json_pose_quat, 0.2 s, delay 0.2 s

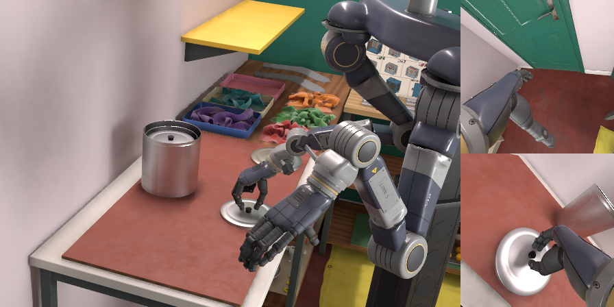R 258 -287 44, 0 0 -100, 93 -36 0, 27, tips 15 26 125, 24 68 126, 7 68 125, -10 40 66, -21 39 60. L 455 301 301, 0 0 -100, -98 -19 0, 96, tips 15 29 113, 21 -123 113, 4 -123 114, -13 -124 111, -29 -119 91. Base. Camera 896 1106 910, -34 -84 -42, -94 33 9
{"right": {"position": [0.258, -0.287, 0.044], "rotation": [0.001, 0.826, 0.564, -0.002], "gripper": 0.027, "thumb": [0.015, 0.026, 0.125], "index": [0.024, 0.068, 0.126], "middle": [0.007, 0.068, 0.125], "ring": [-0.010, 0.040, 0.066], "little": [-0.021, 0.039, 0.060]}, "left": {"position": [0.455, 0.301, 0.301], "rotation": [0.002, 0.770, -0.638, 0.001], "gripper": 0.096, "thumb": [0.015, 0.029, 0.113], "index": [0.021, -0.123, 0.113], "middle": [0.004, -0.123, 0.114], "ring": [-0.013, -0.124, 0.111], "little": [-0.029, -0.119, 0.091]}, "base": [0.000, 0.000, 0.000]}

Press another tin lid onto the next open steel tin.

{"right": {"position": [0.258, -0.287, 0.037], "index": [0.024, 0.069, 0.126], "middle": [0.007, 0.069, 0.126]}, "left": {"thumb": [0.014, 0.030, 0.113], "ring": [-0.012, -0.123, 0.111], "little": [-0.029, -0.120, 0.089]}}
